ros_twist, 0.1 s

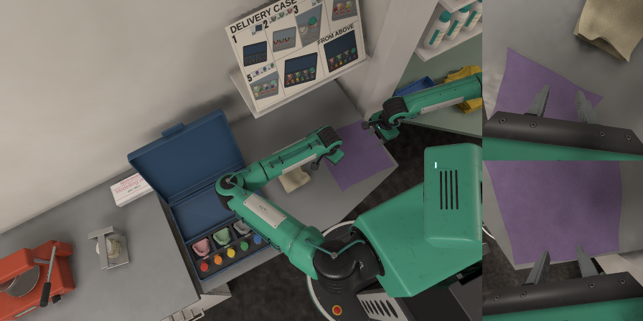R 435 -196 58, 0 14 -99, 100 0 0, 46. L 448 10 68, 1 -10 -99, 95 30 -2, 46. Base. Camera 56 383 1365, 39 -5 -92, -43 -89 -14

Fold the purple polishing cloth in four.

right_twist: {linear: {x: 0.003, y: -0.007, z: -0.016}, angular: {x: 0.00, y: 0.00, z: 0.00}}
right_gripper: {position: 0.046}
left_twist: {linear: {x: -0.018, y: -0.052, z: -0.033}, angular: {x: -0.06, y: -0.04, z: -0.59}}
left_gripper: {position: 0.046}
cmd_vel: {linear: {x: 0.000, y: 0.000}, angular: {z: 0.00}}
